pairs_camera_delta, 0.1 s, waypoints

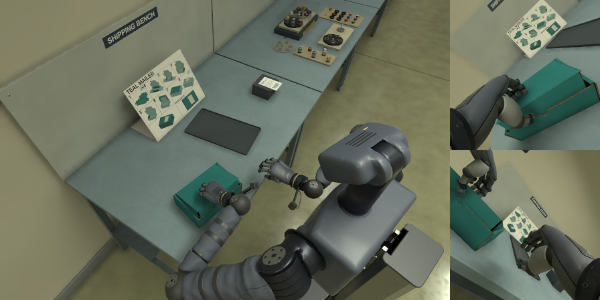R 166 99 1263, -48 5 88, -65 -69 -32, 24, tips 15 27 124, 21 66 125, 4 66 125, -13 67 122, -27 69 109. L -45 188 1194, -19 45 87, 66 72 -22, 49, tips 15 -18 124, 21 -80 126, 4 -82 126, -13 -78 122, -27 -77 109. Base. Camera 1152, -1 -63 -77

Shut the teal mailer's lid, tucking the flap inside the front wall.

R: position x=+0 y=+0 z=+0 grip=+1 thumb thumb_x=+0 thumb_y=-1 thumb_z=+0 index index_x=+0 index_y=+0 index_z=+0 middle middle_x=+0 middle_y=+0 middle_z=+0 ring ring_x=+0 ring_y=+0 ring_z=+0 little little_x=+0 little_y=+0 little_z=+0 | L: position x=+9 y=+10 z=-1 rotation rx=-6.8 ry=+5.4 rz=-4.4 grip=+3 thumb thumb_x=+0 thumb_y=+4 thumb_z=+0 index index_x=+0 index_y=-2 index_z=+0 middle middle_x=+0 middle_y=+0 middle_z=-1 ring ring_x=+0 ring_y=-2 ring_z=+0 little little_x=+0 little_y=-2 little_z=+0 | base forward=+0 left=+0 turn_left=+0.0
